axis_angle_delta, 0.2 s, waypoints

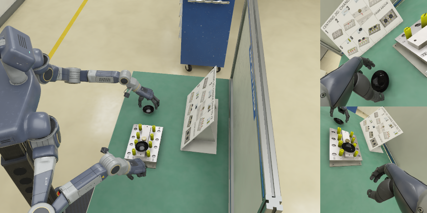R 400 -303 153, 0 0 -100, 94 35 0, 28, tips 14 25 125, 24 68 125, 7 68 125, -10 40 66, -22 39 59. L 600 196 42, 6 -3 -100, -89 45 -7, 83, tips 15 2 124, 24 -96 126, 6 -96 126, -10 -40 66, -21 -39 59. Base. Camera 292 -1068 1394, 20 66 -72, 95 -31 -2

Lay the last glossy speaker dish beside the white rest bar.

right position: 0.0 0.0 0.0; thumb: 0.0 0.0 0.0; index: 0.0 0.0 0.0; middle: 0.0 0.0 0.0; ring: 0.0 0.0 0.0; little: 0.0 0.0 0.0
left position: 0.0 0.0 -1.5; rotation: 0.15 0.99 0.00 0.6; gripper: 8.3; thumb: 0.0 0.0 0.0; index: 0.0 0.0 0.0; middle: 0.0 0.0 0.0; ring: 0.0 0.0 0.0; little: 0.0 0.0 0.0
base: 0.0 0.0 0.0
